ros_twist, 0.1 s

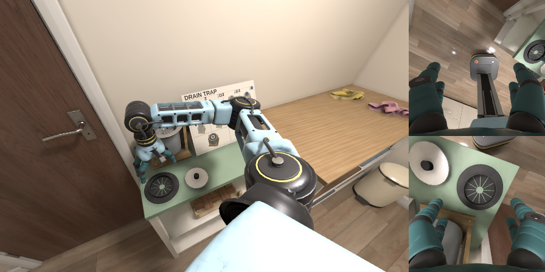R 429 -241 126, 1 -1 -100, 22 98 -1, 107, tips 19 -62 131, 19 62 131, -19 61 131, -19 -61 131. L 462 115 331, 0 0 -100, 0 -100 0, 112, tips 19 66 131, 19 -66 131, -19 -66 131, -19 66 131. Base. Head -56 41. Camera 101 -70 567, 42 -62 -66, -82 -57 0

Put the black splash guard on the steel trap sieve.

right_twist: {linear: {x: -0.003, y: 0.010, z: -0.152}, angular: {x: 0.00, y: 0.00, z: 0.00}}
right_gripper: {position: 0.107}
right_thumb: {thumb_x: 0.000, thumb_y: 0.000, thumb_z: 0.000}
right_index: {index_x: 0.000, index_y: 0.000, index_z: 0.000}
right_middle: {middle_x: 0.000, middle_y: 0.000, middle_z: 0.000}
right_ring: {ring_x: 0.000, ring_y: 0.000, ring_z: 0.000}
left_twist: {linear: {x: 0.000, y: 0.000, z: 0.000}, angular: {x: 0.00, y: 0.00, z: 0.00}}
left_gripper: {position: 0.112}
left_thumb: {thumb_x: 0.000, thumb_y: 0.000, thumb_z: 0.000}
left_index: {index_x: 0.000, index_y: 0.000, index_z: 0.000}
left_middle: {middle_x: 0.000, middle_y: 0.000, middle_z: 0.000}
left_ring: {ring_x: 0.000, ring_y: 0.000, ring_z: 0.000}
cmd_vel: {linear: {x: 0.000, y: 0.000}, angular: {z: 0.00}}
head: {pan: 0.00, tilt: 0.00}
